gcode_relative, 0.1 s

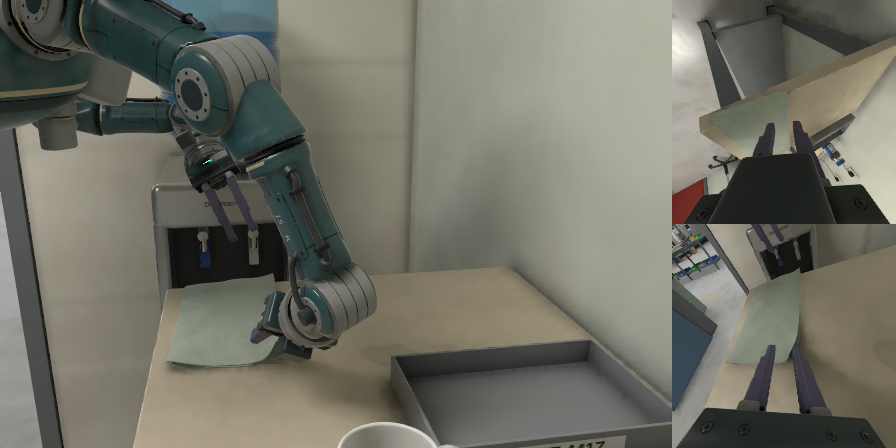R 124 -374 37, 39 73 -57, 65 -65 -39, 25. L 321 -139 87, -15 -66 -74, 64 -64 44, 26. Camera -412 -857 409, 78 55 -30, 58 -81 0

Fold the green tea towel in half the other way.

T1 G91 G1 X-2.5 Y-4.5 Z4.2
